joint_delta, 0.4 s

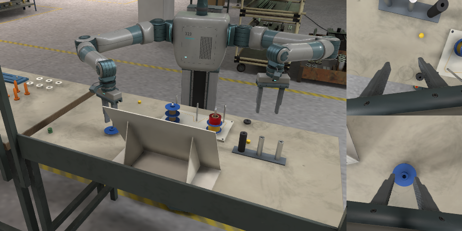R joints 84 48 -85 92 -94 90 -104, 649 -321 56, 0 0 -100, -52 -85 0, 48. L joints 98 64 -91 115 -84 94 -120, 528 367 141, 0 0 -100, 15 -99 0, 72. Torso joints 680. Base. Camera 1822 189 787, -86 -16 -48, -20 98 2

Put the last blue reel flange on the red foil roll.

R495499499499497495500500 B500500500
